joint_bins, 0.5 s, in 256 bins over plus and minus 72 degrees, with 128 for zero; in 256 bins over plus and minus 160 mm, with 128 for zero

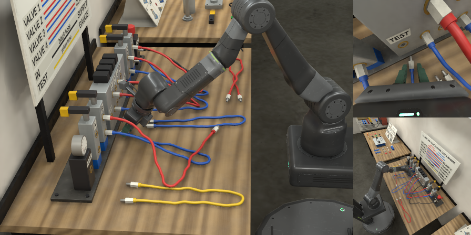R joints -22 44 80 -37 37 70, 704 121 22, 49 -19 -85, -36 -93 0, 26. Torso joints 324. Base. Camera 302 1563 1025, 13 -83 -54, -99 -13 -5

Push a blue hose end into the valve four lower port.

128 129 128 127 128 129 0 128 128 128 128
